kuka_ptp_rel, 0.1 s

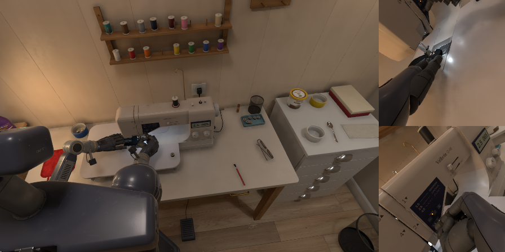R joints 24 -20 -34 115 -62 -31 134, 493 -168 913, 90 36 -24, 37 -93 -1, 0, tips 21 44 80, 18 48 125, 6 43 74, -10 40 66, -22 38 60. L joints 17 19 -36 92 37 -68 -39, 493 14 797, 13 -11 -98, -53 83 -17, 29, tips 56 -104 74, 27 -143 97, 4 -153 102, -18 -145 98, -40 -123 85. Torso joints 543. Base. Camera -173 -343 1749, 64 -5 -77, -12 -99 -4

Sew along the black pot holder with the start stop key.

L: GRIP(27.6)
L: SET_middle({middle_x 0.9, middle_y -0.1, middle_z -0.5})
